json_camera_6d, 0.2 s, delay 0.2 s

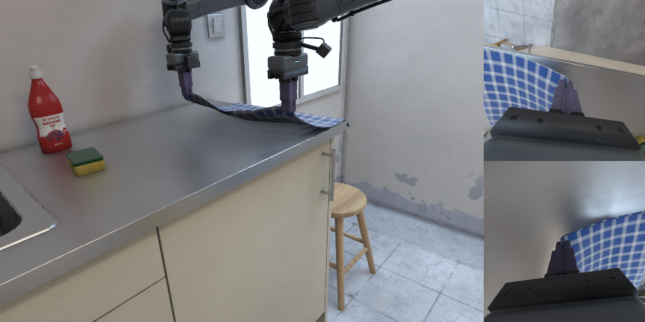R -179 -226 1109, 6 92 38, 71 -31 63, 3. L 115 -133 833, 6 92 37, -70 31 -64, 3. Base. Camera 1203, -7 -92 -38
{"right": {"position": [-0.179, -0.226, 1.109], "rotation": [-0.703, -0.227, 0.673, 0.708, -0.309, 0.635], "gripper": 0.003}, "left": {"position": [0.115, -0.133, 0.833], "rotation": [0.712, 0.221, -0.667, -0.700, 0.310, -0.644], "gripper": 0.003}, "base": [0.000, 0.000, 0.000]}

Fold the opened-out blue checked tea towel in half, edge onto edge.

{"right": {"position": [-0.178, -0.227, 1.110], "rotation": [-0.703, -0.227, 0.674, 0.708, -0.310, 0.634], "gripper": 0.005}, "left": {"position": [0.115, -0.134, 0.834], "rotation": [0.712, 0.221, -0.667, -0.700, 0.311, -0.643], "gripper": 0.006}, "base": [0.069, 0.046, 0.000]}
